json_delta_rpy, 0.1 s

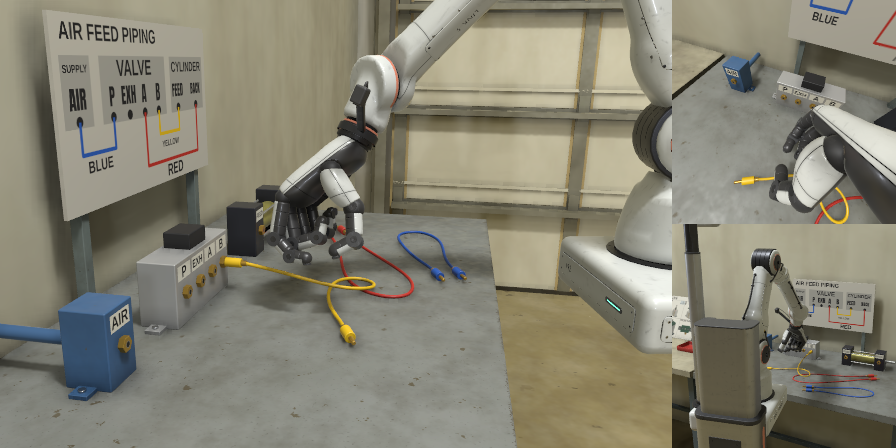R 585 14 940, -16 44 -89, 94 -22 -28, 12, tips 24 43 155, 25 91 157, 9 62 105, -14 57 94, -30 55 85. Camera 588 891 1232, -2 -97 -26, -100 2 1

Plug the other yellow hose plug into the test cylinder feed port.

{"arm": {"position": {"x": -5.2, "y": 6.8, "z": -3.0}, "rotation": {"roll": -0.4, "pitch": -2.3, "yaw": 4.1}}}
